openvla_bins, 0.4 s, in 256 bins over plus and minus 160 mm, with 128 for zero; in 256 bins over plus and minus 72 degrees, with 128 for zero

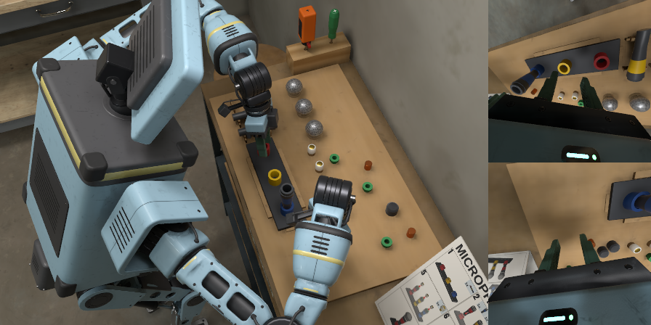R 195 181 1287, 6 56 83, -40 -75 53, 39. L 54 -44 1416, 16 72 68, 21 -70 69, 44. Base. Camera 1291, -6 -56 -83

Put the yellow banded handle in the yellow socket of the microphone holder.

128 128 128 128 128 128 89 122 98 153 132 99 133 101 128 128 128
